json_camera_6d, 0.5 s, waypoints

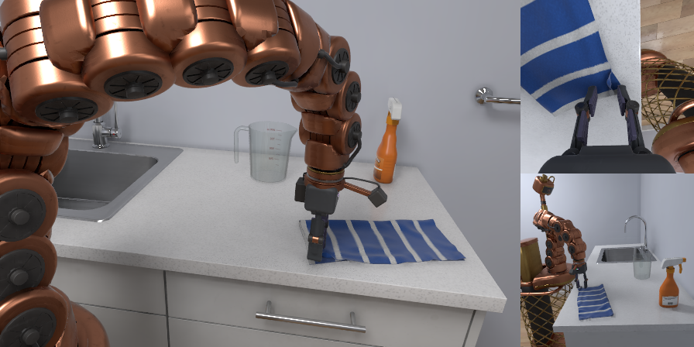R 105 135 703, -4 93 37, -30 34 -89, 34. Camera 1313, 4 -93 -37
{"arm": {"position": [0.105, 0.135, 0.703], "rotation": [0.952, 0.148, -0.267, -0.303, 0.344, -0.888], "gripper": 0.034}}

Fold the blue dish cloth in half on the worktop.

{"arm": {"position": [0.105, 0.133, 0.703], "rotation": [0.952, 0.148, -0.267, -0.303, 0.345, -0.888], "gripper": 0.015}}
